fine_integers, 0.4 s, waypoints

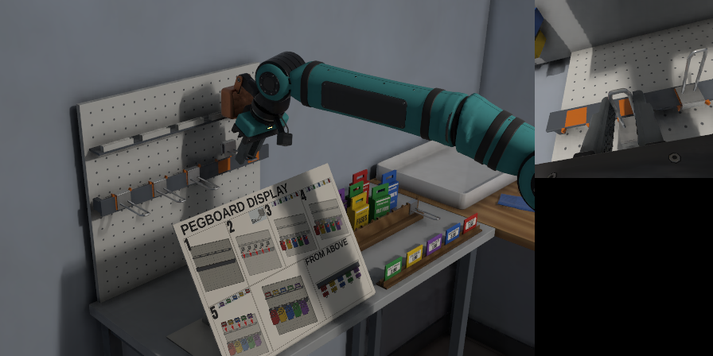R 795 248 1099, 47 8 -88, -16 99 0, 21. Camera -416 1041 1672, 75 -53 -40, -57 -82 0
79481,24824,109852,-2171,26425,594,2093

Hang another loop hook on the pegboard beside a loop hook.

81145,25221,108729,-2060,26442,554,1098
